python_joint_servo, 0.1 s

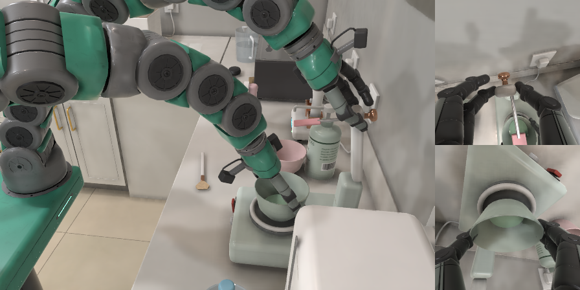R joints -40 7 21 20 -43 16 -84, 705 10 135, 42 22 -88, -47 88 0, 97, tips 0 -59 145, 12 54 147, -12 56 146. L joints 12 11 -18 8 19 22 92, 824 0 318, 67 -5 -74, -24 -96 -16, 34, tips 0 21 149, 12 -38 147, -12 -24 150. Camera 628 -568 609, -7 84 -54, 100 8 -1
right.servo_j([-0.701, 0.130, 0.366, 0.345, -0.745, 0.279, -1.460])
right.gripper.move(0.097)
right.move_thumb(0.000, -0.059, 0.145)
right.move_index(0.012, 0.054, 0.147)
right.move_middle(-0.012, 0.056, 0.146)
left.servo_j([0.218, 0.201, -0.318, 0.137, 0.337, 0.380, 1.614])
left.gripper.move(0.034)
left.move_thumb(0.000, 0.021, 0.149)
left.move_index(0.012, -0.038, 0.147)
left.move_middle(-0.012, -0.024, 0.150)

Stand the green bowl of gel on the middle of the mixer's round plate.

right.servo_j([-0.699, 0.130, 0.366, 0.346, -0.746, 0.279, -1.459])
right.gripper.move(0.082)
right.move_thumb(0.000, -0.050, 0.146)
right.move_index(0.012, 0.046, 0.147)
right.move_middle(-0.012, 0.048, 0.147)
left.servo_j([0.220, 0.201, -0.318, 0.137, 0.335, 0.380, 1.614])
left.gripper.move(0.020)
left.move_thumb(0.000, 0.010, 0.146)
left.move_middle(-0.012, -0.015, 0.148)
